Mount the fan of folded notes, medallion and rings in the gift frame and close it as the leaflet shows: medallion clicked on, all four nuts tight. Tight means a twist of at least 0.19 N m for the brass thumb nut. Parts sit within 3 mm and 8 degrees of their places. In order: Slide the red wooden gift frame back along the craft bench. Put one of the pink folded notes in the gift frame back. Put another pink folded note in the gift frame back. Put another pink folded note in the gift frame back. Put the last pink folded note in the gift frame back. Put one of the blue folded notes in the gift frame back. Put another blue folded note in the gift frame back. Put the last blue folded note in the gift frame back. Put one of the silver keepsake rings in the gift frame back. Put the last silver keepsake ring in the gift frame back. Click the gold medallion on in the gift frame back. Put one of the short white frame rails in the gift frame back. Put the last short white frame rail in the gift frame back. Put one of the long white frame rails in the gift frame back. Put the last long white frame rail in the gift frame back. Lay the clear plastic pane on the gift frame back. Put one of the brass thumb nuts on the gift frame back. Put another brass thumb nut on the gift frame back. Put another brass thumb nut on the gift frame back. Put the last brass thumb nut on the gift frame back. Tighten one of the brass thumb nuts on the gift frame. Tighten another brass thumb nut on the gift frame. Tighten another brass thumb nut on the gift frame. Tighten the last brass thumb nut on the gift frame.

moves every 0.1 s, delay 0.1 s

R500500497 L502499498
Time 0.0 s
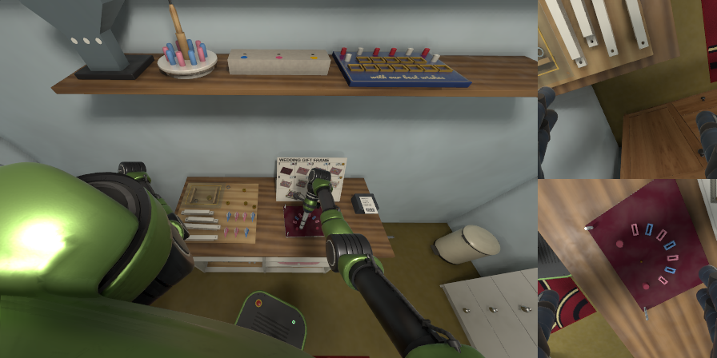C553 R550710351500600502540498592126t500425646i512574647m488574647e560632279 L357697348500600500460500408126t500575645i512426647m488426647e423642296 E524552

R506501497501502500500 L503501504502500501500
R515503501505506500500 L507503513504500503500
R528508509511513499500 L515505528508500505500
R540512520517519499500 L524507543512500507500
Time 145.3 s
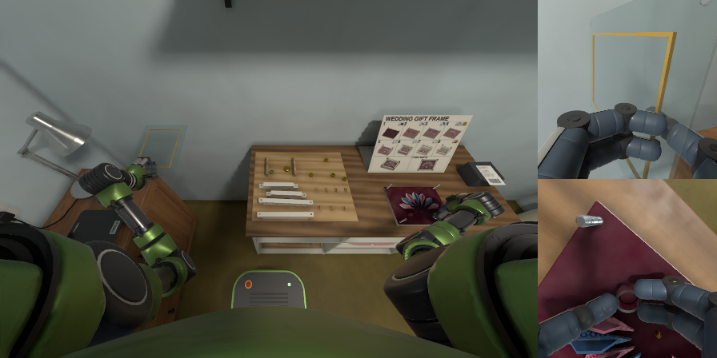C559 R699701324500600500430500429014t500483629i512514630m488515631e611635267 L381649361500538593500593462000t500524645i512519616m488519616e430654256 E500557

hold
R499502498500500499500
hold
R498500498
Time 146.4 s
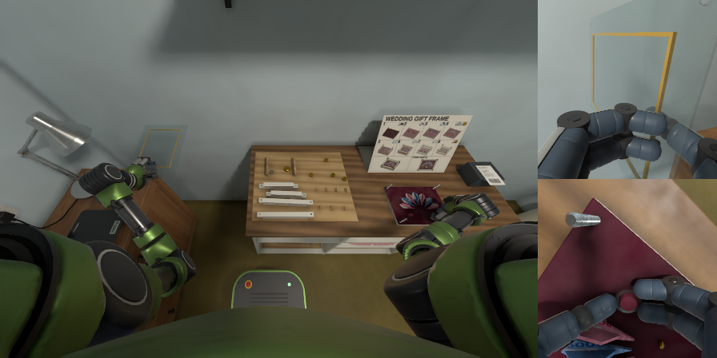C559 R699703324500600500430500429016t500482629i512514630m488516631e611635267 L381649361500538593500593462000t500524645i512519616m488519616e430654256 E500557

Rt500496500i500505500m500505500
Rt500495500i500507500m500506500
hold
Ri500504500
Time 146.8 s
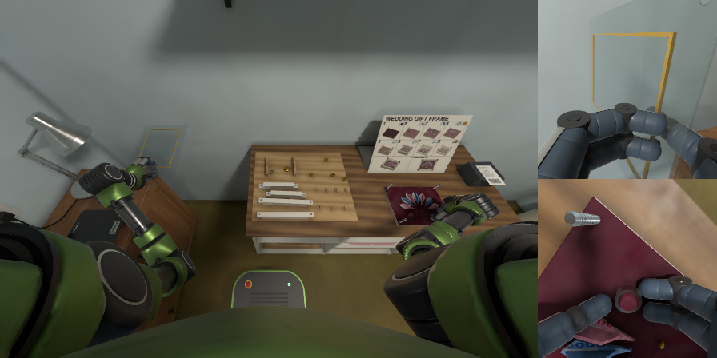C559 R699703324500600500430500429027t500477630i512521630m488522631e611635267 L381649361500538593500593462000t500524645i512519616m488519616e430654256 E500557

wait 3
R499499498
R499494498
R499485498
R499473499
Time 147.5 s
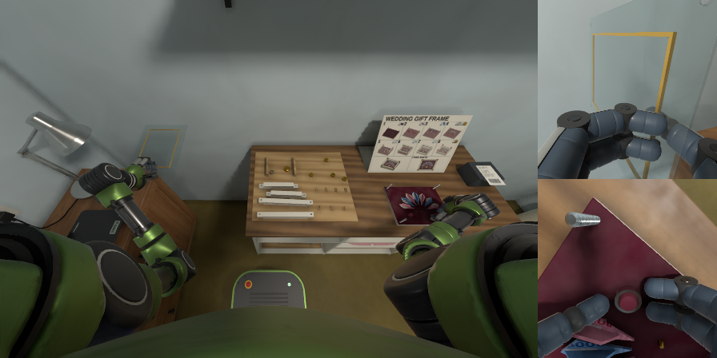C559 R699702324500600500430500429029t500476630i512522630m488523631e611635267 L381649361500538593500593462000t500524645i512519616m488519616e430654256 E500557

R499461499
R499458499
R499462498
R499473498
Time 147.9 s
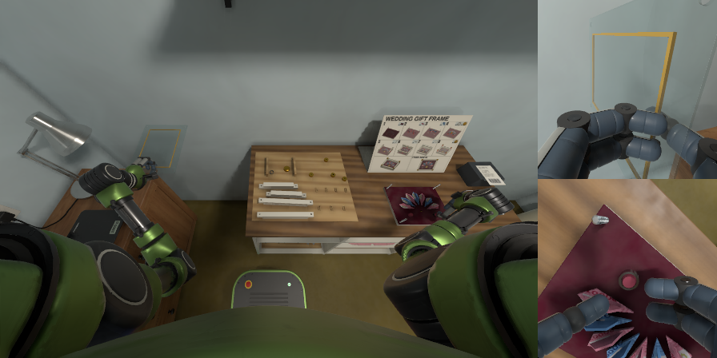C559 R699689324501600500430501429029t500476630i512522630m488523631e611636266 L381649361500538593500593462000t500524645i512519616m488519616e430654256 E500557

R499485498
hold
hold
hold
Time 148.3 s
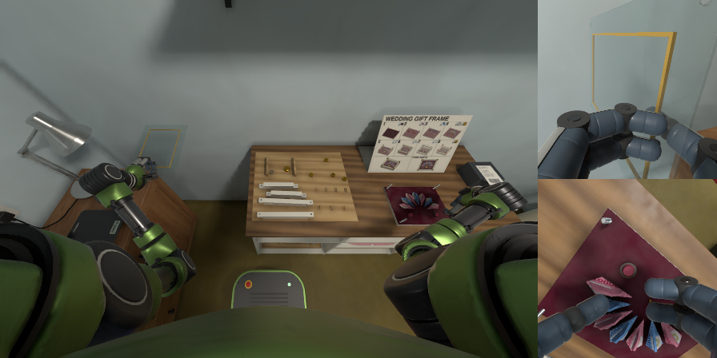C559 R699684324500600500430500429029t500476630i512522630m488523631e611635266 L381649361500538593500593462000t500524645i512519616m488519616e430654256 E500557

B500499500
B500492500
B500478500
B500464500
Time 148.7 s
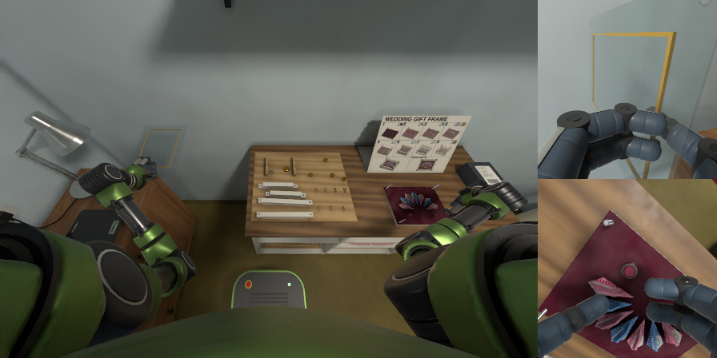C559 R700683324501600500430501429029t500476630i512522630m488523631e614635266 L382650361500538593500593462000t500524645i512519616m488519616e433654256 E500557

B501455501
L507496499501499501500 B501451500
L502499499 B500453500
B500461500
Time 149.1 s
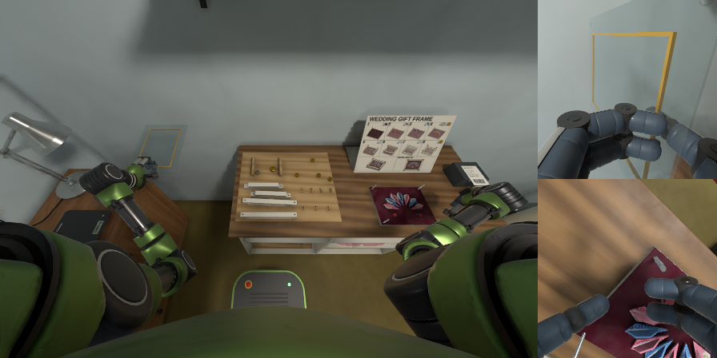C559 R698685324500600500430500429029t500476630i512522630m488523631e609635267 L380649361499538593499593462000t500524645i512519616m488519616e428654257 E500557

B500475500
B500490499
hold
hold
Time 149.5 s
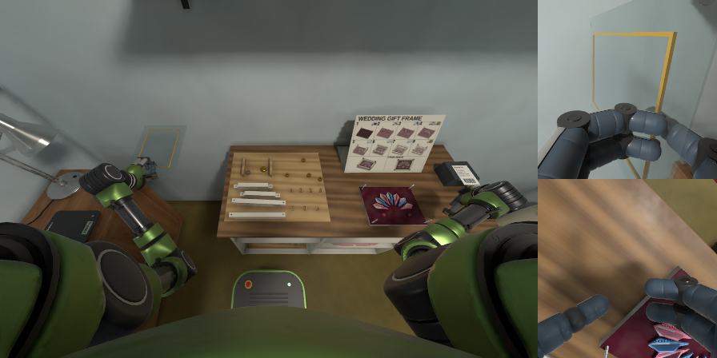C558 R698684324500600500430500429029t500476630i512522630m488523631e609636267 L379649361499538593500593462000t500524645i512519616m488519616e429654257 E500557

hold
hold
hold
hold
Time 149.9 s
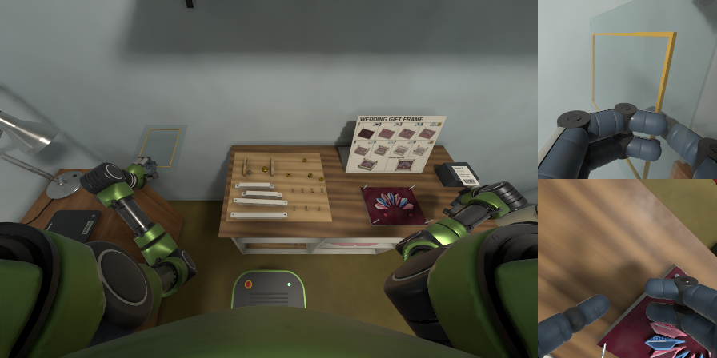C558 R699684324500600500430500429029t500476630i512522630m488523631e611635267 L381649361499538593500593462000t500524645i512519616m488519616e430654257 E500557

hold
hold
hold
hold
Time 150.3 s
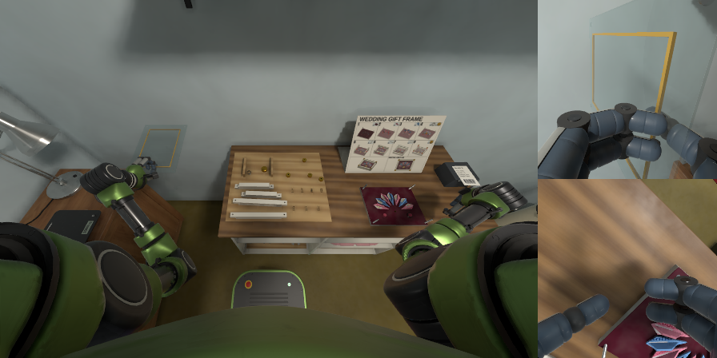C558 R699684324500600500430500429029t500476630i512522630m488523631e611635267 L381649361499538593500593462000t500524645i512519616m488519616e430654257 E500557

hold
hold
R499497499 L499498498
R498490499e502488506 L499492498e498489506
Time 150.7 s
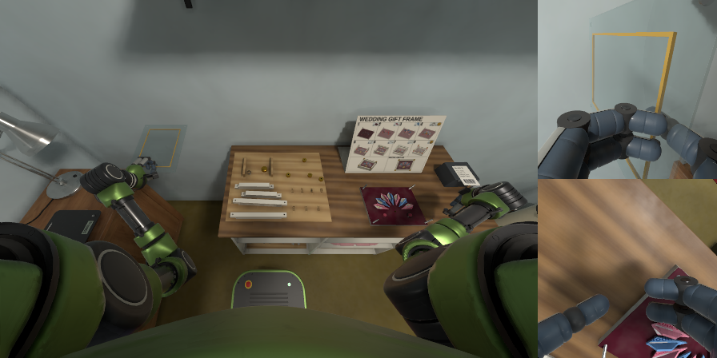C558 R699684324500600500430500429029t500476630i512522630m488523631e611635267 L381649361499538593500593462000t500524645i512519616m488519616e430654257 E500557

R498483499e502479506 L499484499e498481506
R499479498e502473506 L499479499e498475506
R499482498e502476506 L499482498e498478505
R499489498
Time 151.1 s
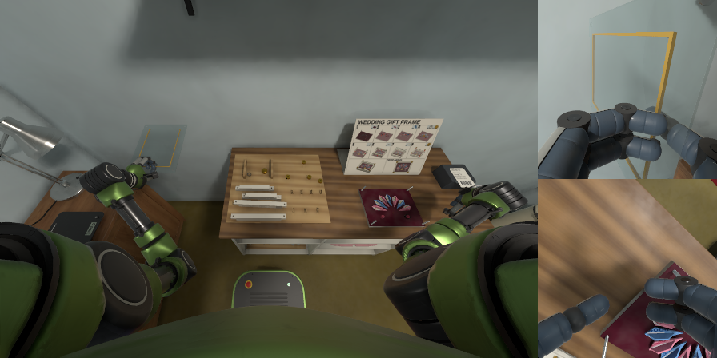C558 R699684324500600500430500429029t500476630i512522630m488523631e611635267 L381649361499538593500593462000t500524645i512519616m488519616e430654257 E500557

hold
hold
hold
L499499499
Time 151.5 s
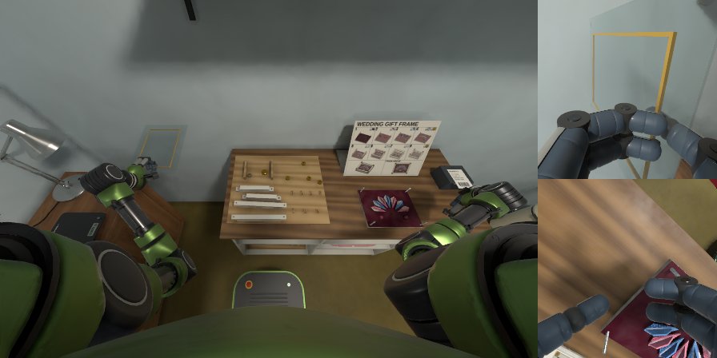C558 R699684324500600500430500429029t500476630i512522630m488523631e611635267 L381649361499538593500593462000t500524645i512519616m488519616e430654257 E500557

hold
R496499499500499500500t500499500i500501500m500501500
R484500502500493500500
R469501507500484500500
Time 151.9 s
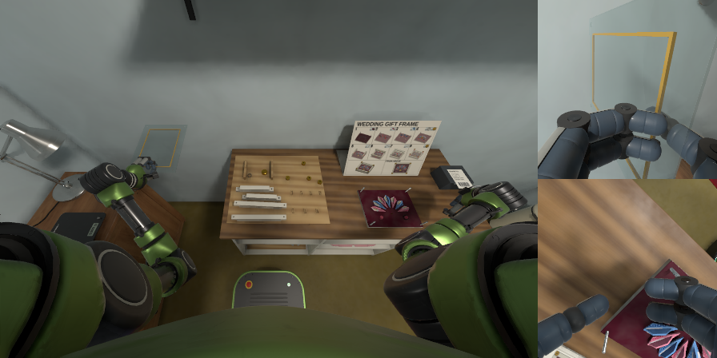C558 R697684324500600500431500427030t500475630i512523631m488523631e610636267 L381649361499538593500593462000t500524645i512519616m488519616e430654257 E500557

R449503512500472500500
R433503516500461500500
R424503518500451500500
R421503519501444500500
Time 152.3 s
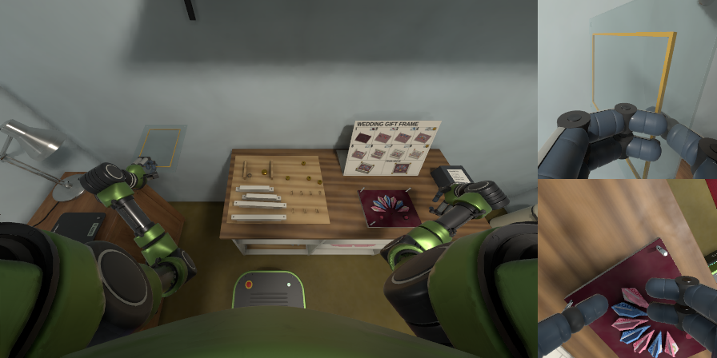C558 R677685330501600500467500406031t500475630i512523631m488524631e599644264 L381649361499538593500593462000t500524645i512519616m488519616e430654257 E500557

R422504519501441500500
R425504518502439500500
R427504517503439499500
R429503517504439497500
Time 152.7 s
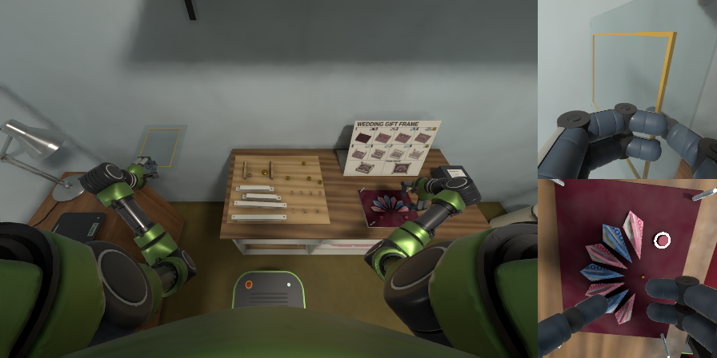C558 R651686336502600502537501407031t500475630i512523631m488524631e590648264 L381649361499538593500593462000t500524645i512519616m488519616e430654257 E500557

R430503516506439494500
R432503515509440491500
R433504514511442487500
R435504514513443484500
